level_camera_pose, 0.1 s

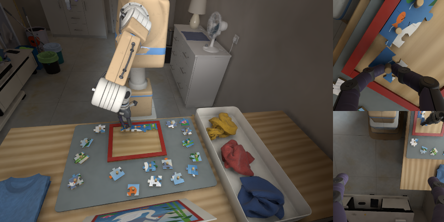R -390 189 858, 0 100 0, 19 0 -98, 126, tips 0 -74 146, 0 74 147. L -161 726 643, 0 100 0, 77 0 -64, 7, tips 0 11 146, 0 -12 146. Base. Camera 805, 7 68 73, 100 -10 0
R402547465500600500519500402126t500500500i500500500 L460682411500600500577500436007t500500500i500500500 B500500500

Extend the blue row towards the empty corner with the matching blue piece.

L460682415500600500582500443000t500492496i500513494
